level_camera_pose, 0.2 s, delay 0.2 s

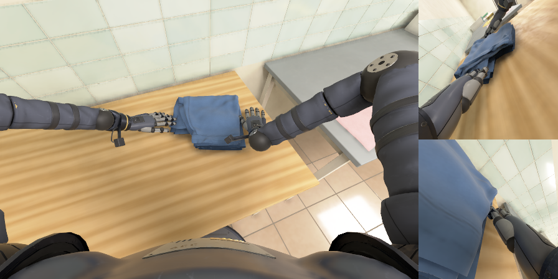R 186 623 441, 20 95 24, -1 -24 97, 29, tips 55 104 74, 27 143 97, 4 153 102, -17 145 97, -40 123 85. L -232 612 412, 13 99 8, -85 15 -50, 30, tips 55 -104 74, 27 -144 97, 4 -154 100, -18 -145 98, -40 -123 85. Base. Head 0 57. Camera 1417, 0 84 54, 100 0 0
R547656360520595524499476597029t500500500i500500500m500500500r500500500l500500500 L442653353513599508415515450030t500500500i500500500m500500500r500500500l500500500 B500500500 E500500

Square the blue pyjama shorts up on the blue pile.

R544656360520595523499476597030t501499502i500499500m499501500l500501499 L444654351512599507415514450027i500501501m500507507
